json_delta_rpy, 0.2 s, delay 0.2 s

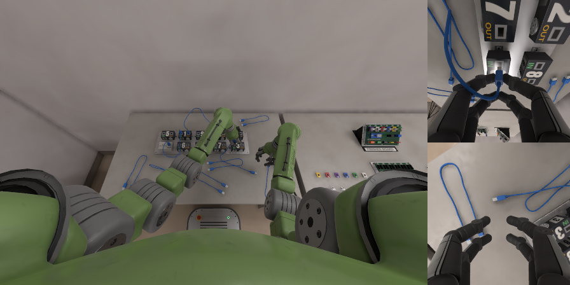R 414 -283 97, -9 16 -98, 52 85 9, 27, tips 19 -22 146, 18 22 146, -18 21 146, -18 -21 147. L 537 -143 99, 0 -40 -92, 100 1 -1, 6, tips 19 11 145, 18 -11 146, -18 -4 147, -18 5 146. Base. Head 0 60. Camera 102 -2 848, 49 0 -87, 0 -100 0

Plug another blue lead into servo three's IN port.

{"right": {"grip": 0.21}, "left": {"position": {"x": 0.3, "y": -0.6, "z": -1.4}, "grip": 0.00}}
